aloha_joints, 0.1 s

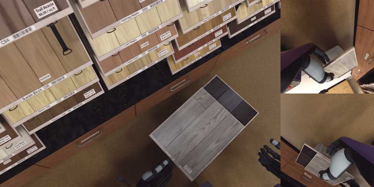R joints -53 13 40 135 73 -37 137, 337 -632 421, 97 14 -18, -18 -2 -98, 106, tips 26 16 217, 37 148 219, 7 148 220, -22 149 213, -49 153 191. L joints 55 36 -88 101 -111 13 -33, 587 -85 308, 17 -98 12, -2 12 99, 63, tips 26 -37 218, 37 -127 220, 7 -126 219, -22 -128 213, -48 -131 191. Torso joints 115. Camera 533 125 1899, 30 -19 -93, -53 -85 0
[0.960, 0.635, -1.531, 1.764, -1.941, 0.222, -0.572, 0.38, 0.026, -0.037, 0.218, 0.037, -0.127, 0.220, 0.007, -0.126, 0.219, -0.022, -0.128, 0.213, -0.048, -0.131, 0.191, -0.928, 0.226, 0.705, 2.360, 1.274, -0.652, 2.396, 0.63, 0.026, 0.016, 0.217, 0.037, 0.148, 0.219, 0.007, 0.148, 0.220, -0.022, 0.149, 0.213, -0.049, 0.153, 0.191, 0.115]

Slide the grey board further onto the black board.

[0.925, 0.593, -1.483, 1.750, -2.000, 0.247, -0.535, 0.38, 0.026, -0.037, 0.218, 0.037, -0.127, 0.220, 0.007, -0.126, 0.219, -0.022, -0.128, 0.213, -0.048, -0.131, 0.191, -0.928, 0.225, 0.706, 2.361, 1.274, -0.652, 2.397, 0.63, 0.026, 0.015, 0.217, 0.036, 0.148, 0.219, 0.007, 0.148, 0.220, -0.022, 0.149, 0.213, -0.048, 0.153, 0.191, 0.115]
